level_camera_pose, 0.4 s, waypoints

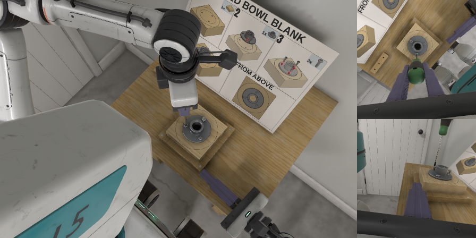R 36 789 115, -69 17 71, 72 0 70, 0. L -19 609 256, 0 100 0, 12 0 -99, 31. Base. Camera 1641, -5 94 34, 100 5 0
R509697279431517571572500570000 L495652314500600500512500401031 B500500500

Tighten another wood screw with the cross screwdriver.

R509697279432517571572500569000 L495652314500600500581500442000
